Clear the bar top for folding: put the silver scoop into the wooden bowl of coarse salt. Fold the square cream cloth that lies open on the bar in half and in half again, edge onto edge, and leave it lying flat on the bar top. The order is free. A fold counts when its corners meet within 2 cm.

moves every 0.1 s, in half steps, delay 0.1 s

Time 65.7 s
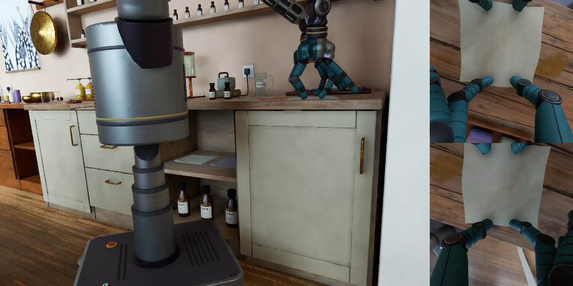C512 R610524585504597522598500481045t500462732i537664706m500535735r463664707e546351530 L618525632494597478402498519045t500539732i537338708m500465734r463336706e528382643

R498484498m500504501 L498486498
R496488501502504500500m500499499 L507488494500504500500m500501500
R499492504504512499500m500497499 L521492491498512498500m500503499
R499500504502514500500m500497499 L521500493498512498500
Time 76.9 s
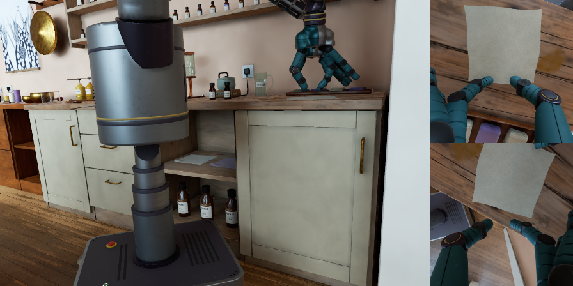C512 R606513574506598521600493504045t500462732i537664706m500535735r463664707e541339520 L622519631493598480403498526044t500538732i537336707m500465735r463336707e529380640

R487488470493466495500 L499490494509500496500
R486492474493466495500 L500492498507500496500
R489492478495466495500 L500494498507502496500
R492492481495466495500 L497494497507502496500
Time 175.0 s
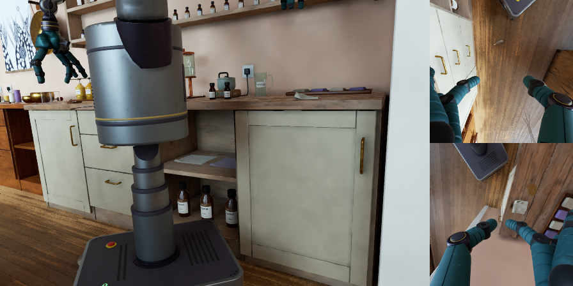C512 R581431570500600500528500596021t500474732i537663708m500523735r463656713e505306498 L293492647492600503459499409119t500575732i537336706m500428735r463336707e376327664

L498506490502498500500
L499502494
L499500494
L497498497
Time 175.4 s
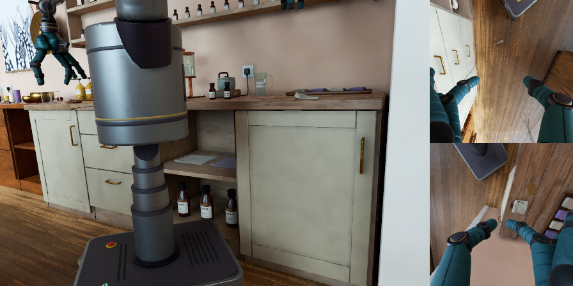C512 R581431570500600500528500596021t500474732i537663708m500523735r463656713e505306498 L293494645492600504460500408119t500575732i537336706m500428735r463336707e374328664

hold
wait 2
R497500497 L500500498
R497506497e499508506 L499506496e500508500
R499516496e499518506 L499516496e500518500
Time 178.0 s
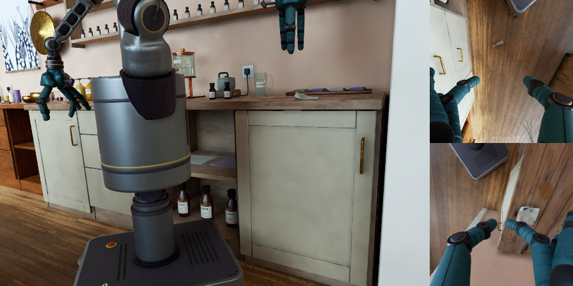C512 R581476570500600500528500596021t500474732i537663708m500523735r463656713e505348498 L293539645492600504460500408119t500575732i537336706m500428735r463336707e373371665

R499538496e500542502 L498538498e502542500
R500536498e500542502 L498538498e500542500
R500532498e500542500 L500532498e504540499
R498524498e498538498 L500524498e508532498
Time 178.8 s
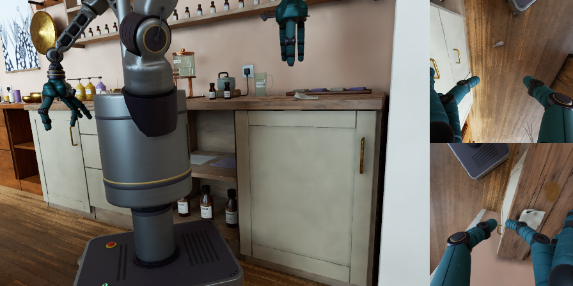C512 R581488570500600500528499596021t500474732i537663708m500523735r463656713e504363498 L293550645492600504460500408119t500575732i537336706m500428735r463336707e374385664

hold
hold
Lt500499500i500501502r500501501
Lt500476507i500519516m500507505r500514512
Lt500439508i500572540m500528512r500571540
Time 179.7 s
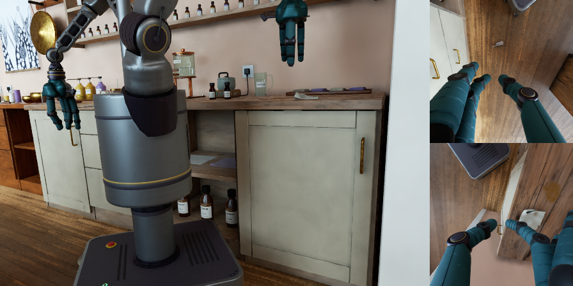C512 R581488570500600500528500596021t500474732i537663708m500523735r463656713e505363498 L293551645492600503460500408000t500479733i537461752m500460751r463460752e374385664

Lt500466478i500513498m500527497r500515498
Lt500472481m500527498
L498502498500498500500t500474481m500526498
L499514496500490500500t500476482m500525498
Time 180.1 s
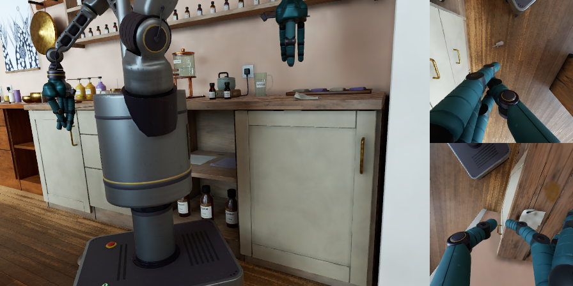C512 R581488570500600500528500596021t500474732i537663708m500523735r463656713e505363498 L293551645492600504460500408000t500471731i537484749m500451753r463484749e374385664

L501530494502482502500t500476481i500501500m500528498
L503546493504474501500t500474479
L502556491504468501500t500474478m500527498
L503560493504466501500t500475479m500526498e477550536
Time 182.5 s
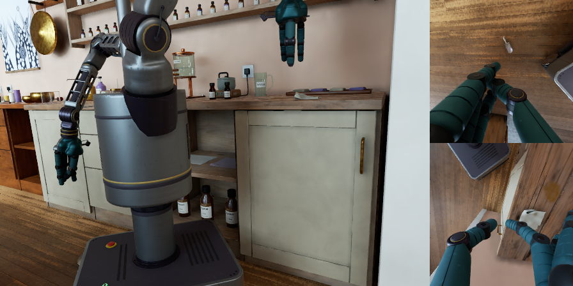C512 R581488570500600500528500596021t500474732i537663708m500523735r463656713e505362498 L297626639482598508585519450000t500470726i537485749m500448753r463485749e348449685

L502522498504486501500m500531497e509538512
Lt500474477m500525499e508522508
L500500498t500475479m500525499
Lt500475479
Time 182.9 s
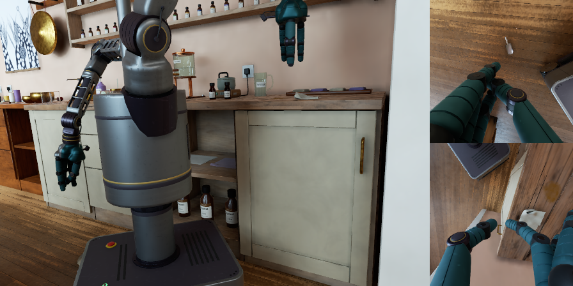C512 R581488570500600500528500596021t500474732i537663708m500523735r463656713e504363498 L297631638481598508590521461000t500469726i537485749m500448753r463485749e348457687

Lt500474478m500526498
Lt500475479m500527499
Lt500475479
L500500500t500474479m500528498
Lt500475481m500527497
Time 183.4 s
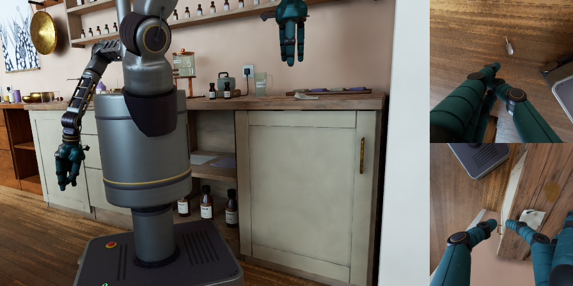C512 R581488570500600500528500596021t500474732i537663708m500523735r463656713e504363498 L297632639481598508590521461000t500470727i537485749m500446753r463485749e349457687

L500498500
Lt500474480m500526497
Lt500478482
Lt500479482m500528498
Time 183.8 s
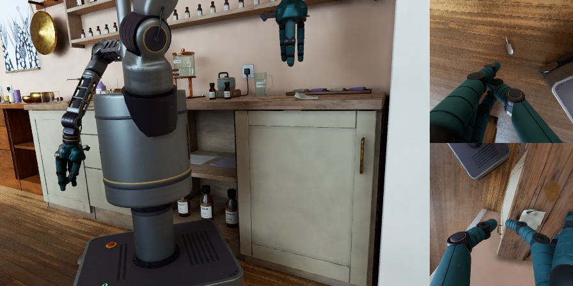C512 R581488570500600500528500596021t500474732i537663708m500523735r463656713e504363498 L297632639481598508590521461000t500465724i537485749m500447752r463485749e349457687

L502514502t500479481
L505538503t500483484m500528499
L510566506t500480482
Re502500502 L513584505500500502500t500479481e508586508
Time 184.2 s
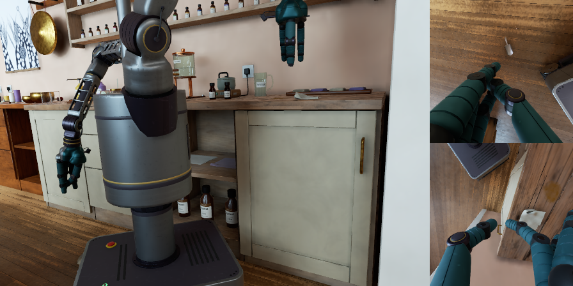C512 R581488570500600500528500596021t500474732i537663708m500523735r463656713e504363498 L298637639481598508590521461000t500467725i537485749m500447752r463485749e349461687

L518594506t500474476m500524498e511598506
L518598506503500503500t500480483m500529498e515598505
L518600508t500477481m500524499e521600503
L516600509t500481484m500526499e527602500
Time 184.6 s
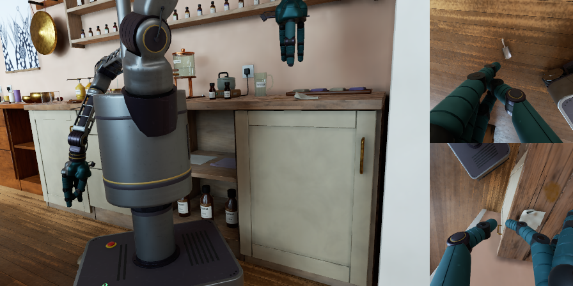C512 R581488570500600500528500596021t500474732i537663708m500523735r463656713e504363498 L301659641481598509590521461000t500466724i537485749m500447752r463485749e350480688

L518600508501500504500t500478482m500526499e528600496
L518600508t500477481m500529497e529598492
L518598506501500504500t500478483e530596489
L516596507e529592483
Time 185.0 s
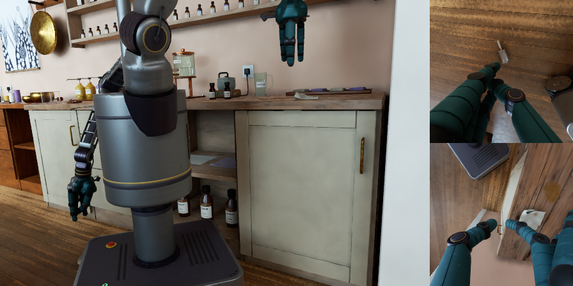C512 R581488570500600500528500596021t500474732i537663708m500523735r463656713e505363498 L305681643480598509589522461000t500466724i537485749m500447752r463485749e353500686

L513586503501500504500t500478482m500528497e527584482
L509574504t500479482m500529498e524572480
L506566501503500503500t500483485e520564479
L504562501t500481483e517560476
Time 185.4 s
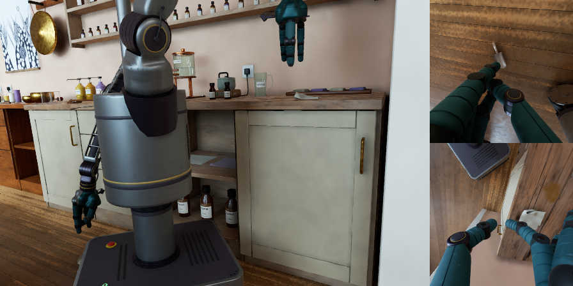C512 R581488570500600500528500596021t500474732i537663708m500523735r463656713e504363498 L307702645479597509589523461000t500464724i537485749m500446752r463485749e358520680

L504562499t500477478m500530499e512558473
L500560500t500482484e514556470
L500562498t500480482m500530498e513556466
L500560498t500479482m500525499e510554463
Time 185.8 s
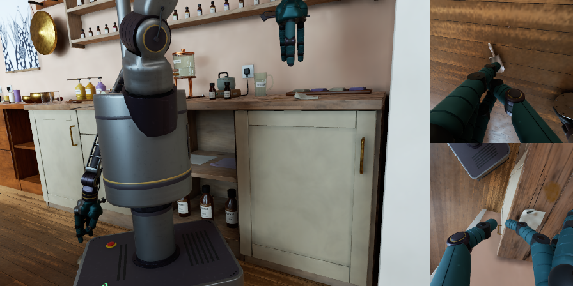C512 R581488570500600500528500596021t500474732i537663708m500523735r463656713e505363498 L307716645479597510589523461000t500466724i537485749m500445752r463485749e359532673

L502560498t500482485m500529497e510554461
L500560498t500479483m500526498e511556459
L500554500t500475479m500527498e512550461
L502542500t500482484m500529498e511540467
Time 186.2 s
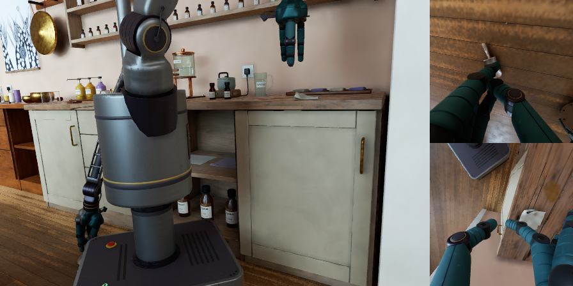C512 R581488570500600500528500596021t500474732i537663708m500523735r463656713e505363498 L307728645479597510589523461000t500465724i537485749m500446752r463485749e360540666

L502524500t500480482e510526479
L500508498
Lt500483484
Lt500481483m500530499
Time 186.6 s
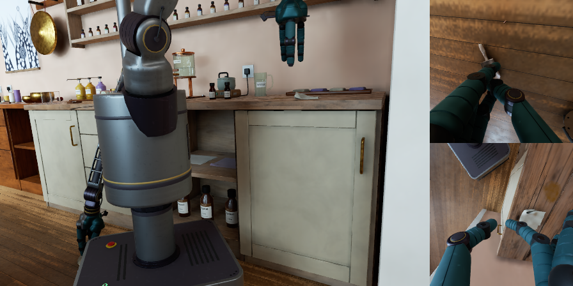C512 R581488570500600500528500596021t500474732i537663708m500523735r463656713e504363498 L307733645478597510589524461000t500465723i537485749m500446752r463485749e361546661

Lt500480482
L500502500t500475478m500527499
L500506502t500481484m500530498
L500508502t500478482m500530497
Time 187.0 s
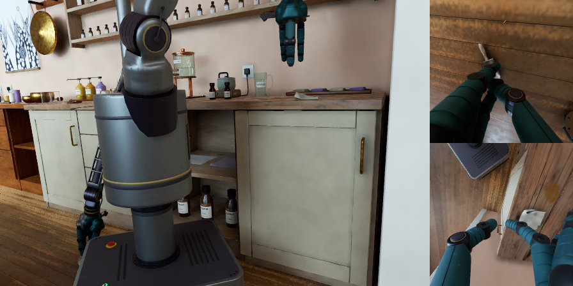C512 R581488570500600500528500596021t500474732i537663708m500523735r463656713e504363498 L307734645478597510589524461000t500466724i537485749m500444753r463485749e361546660

L499508504
L499508504t500481486m500528497
L498508502t500481484m500529497
L500508502t500480483m500529498
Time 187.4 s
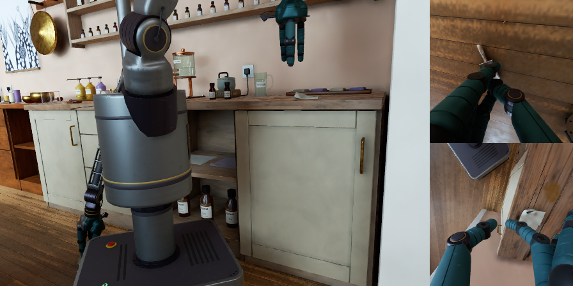C512 R581488570500600500528500596021t500474732i537663708m500523735r463656713e505363498 L307736646478597510589524461000t500464723i537485749m500446752r463485749e361549658

L500508502t500483485
L501508504t500481483m500529499
L501508504t500484485
L500508502t500480483m500530498
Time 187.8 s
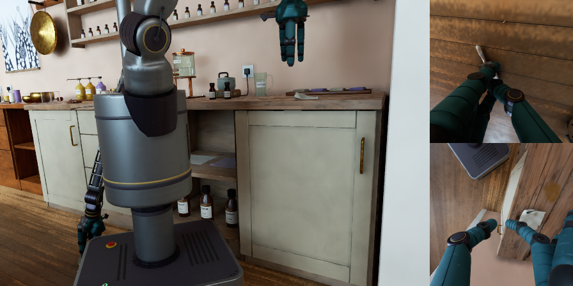C512 R581488570500600500528500596021t500474732i537663708m500523735r463656713e505363498 L307739646478597510589524461000t500465723i537485749m500445752r463485749e361550656

L498508502t500476480m500530498
L500508502t500481484m500527498
L500508502t500480484m500528497
L500508502t500476480
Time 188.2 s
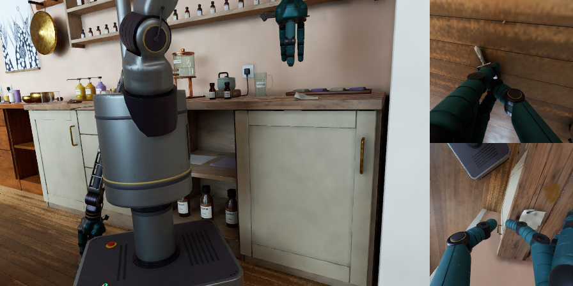C512 R581488570500600500528500596021t500474732i537663708m500523735r463656713e505363498 L307741647478597510589524461000t500464723i537485749m500446752r463485749e362552653

L500508500t500483486m500529497
L500508500t500481483m500530498
L500510498
L500510500t500484486
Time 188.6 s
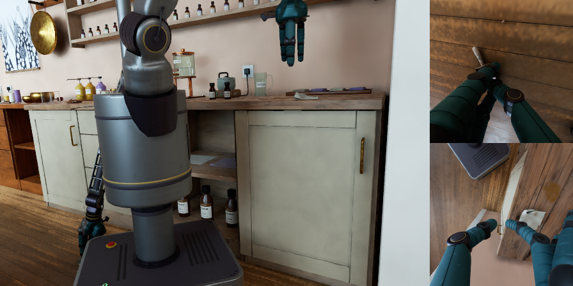C512 R581488570500600500528500596021t500474732i537663708m500523735r463656713e505363498 L307744647478597510589524461000t500463722i537485749m500445752r463485749e362555650

L500508500t500483484m500530499
L498508500t500481483m500530499
L500508500t500484486m500530498
L502510500t500482484m500528498
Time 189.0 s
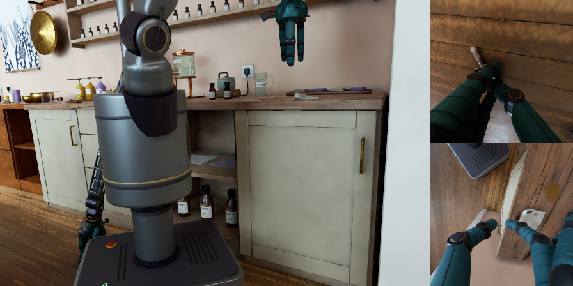C512 R581488570500600500528500596021t500474732i537663708m500523735r463656713e505363498 L307746647478597510589524461000t500465723i537485749m500445752r463485749e362557647

L500508500t500480484
L500498500t500476480m500529497r500499500
Lt500483486m500529497r500499500
Lt500480483m500530498
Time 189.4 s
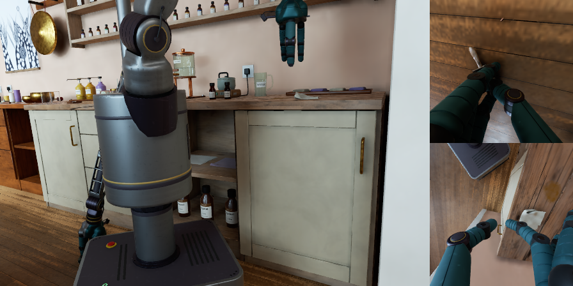C512 R581488570500600500528500596021t500474732i537663708m500523735r463656713e505363498 L307747647478597510589524461000t500463722i537485749m500445752r463485749e363558646

Lt500481483
Lt500484486m500530499
Lt500483485m500531498
Lt500481484
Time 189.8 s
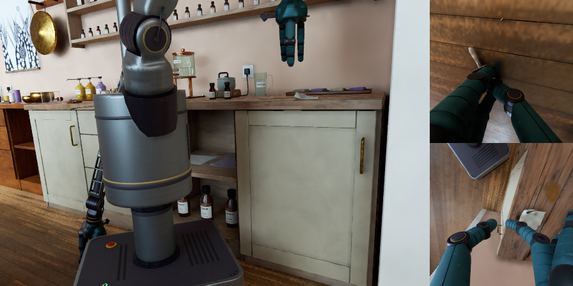C512 R581488570500600500528500596021t500474732i537663708m500523735r463656713e504363498 L307747647478597510589524461000t500464723i537485749m500445752r463485749e363558646

L508498500t500477480m500529497
L522498499500500498500t500483486m500530497r500500499
L533498499t500480484
L535496500t500481484m500530498
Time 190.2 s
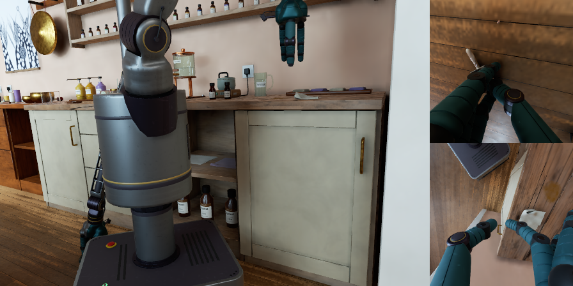C512 R581488570500600500528500596021t500474732i537663708m500523735r463656713e504363498 L310747647478597510589524461000t500463723i537485749m500446752r463485748e364558648

L537498500498498498500t500484486r500500501
L535498500t500483484m500530499r500503500
L534498498499500496500t500482484r500501500
L537498500t500484486m500531498
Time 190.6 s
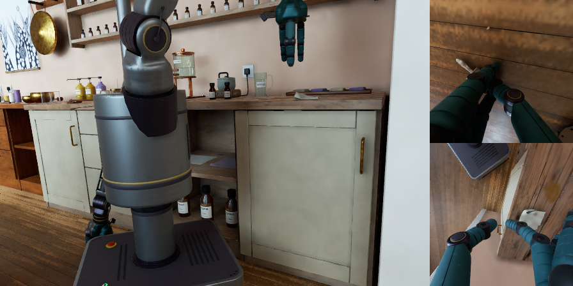C512 R581488570500600500528500596021t500474732i537663708m500523735r463656713e504363498 L319747647480597509590522462000t500464723i537485749m500444752r463486748e370557655

L536498498t500481484m500529498
L535498500498500498500t500484487e514498515
L535498500497500497500t500480484m500529497e509496512
L535498500t500477481m500530496e513498512
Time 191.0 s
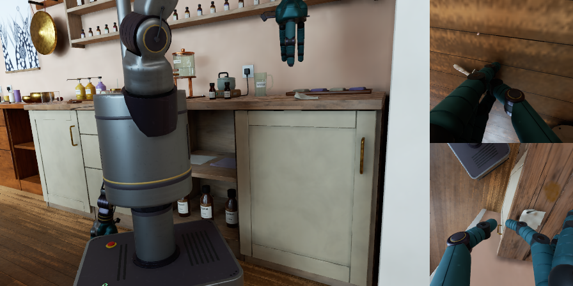C512 R581488570500600500528500596021t500474732i537663708m500523735r463656713e504363498 L327747647481598508590521461000t500464723i537485749m500446752r463485749e374557659

L535498500t500482485m500530497
L535498500500500498500t500482484
L535498500499500496500t500485487m500533498
L535500500t500483485m500532498
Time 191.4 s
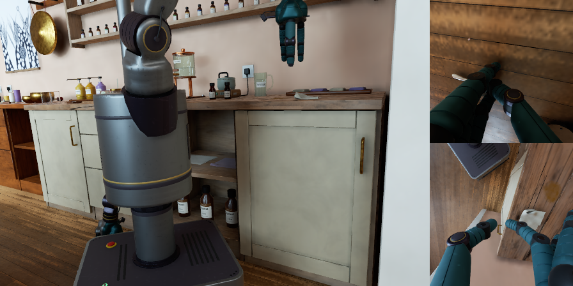C512 R581488570500600500528500596021t500474732i537663708m500523735r463656713e504363498 L334746647482598508590520461000t500462722i537485749m500445751r463485749e379556662

L537500500499500496500t500485486m500531499r500501500
L536500498t500482484m500530499
L533498499t500485486r500502500
L533498499497500497500t500480483m500529498e510498508
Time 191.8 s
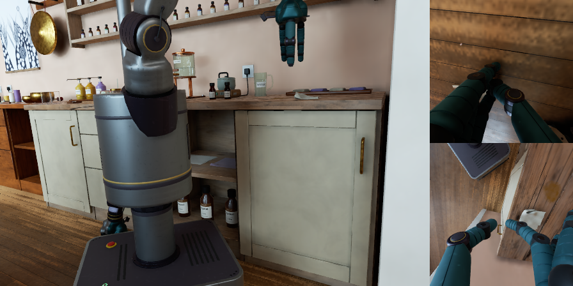C512 R581488570500600500528500596021t500474732i537663708m500523735r463656713e504363498 L342747647483598507590518461000t500464723i537485749m500444752r463484749e385556665

L522498499t500477480m500528498r500503500e499496504
L512500499500500498500t500482485m500528497e496500499
Lt500481485m500530497r500501500
Lt500484487m500530496r500499500
